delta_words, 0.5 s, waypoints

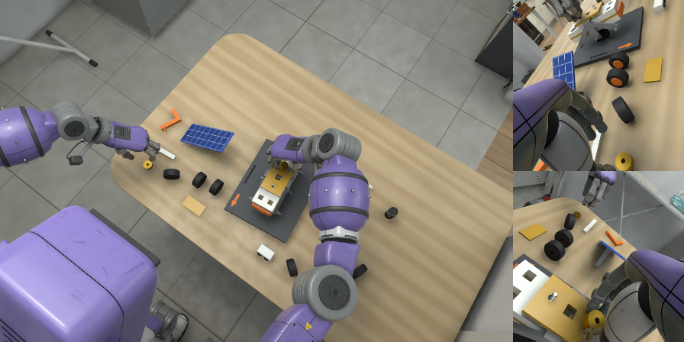R 72 940 356, 0 100 0, -89 0 46, 19, tips 16 28 125, 24 61 125, 7 63 126, -10 42 56. L -304 981 400, -1 100 1, -100 0 -9, 38, tips 15 -20 124, 24 -73 126, 6 -73 125, -10 -41 66. Base. Camera 1058, 0 94 34, 100 0 0

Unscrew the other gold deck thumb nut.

R right 1 near 1 cw 47 open 18t500494500i500513500m500510499r500499505 L right 0t500499500i500501500m500500500r500500500 B500500500
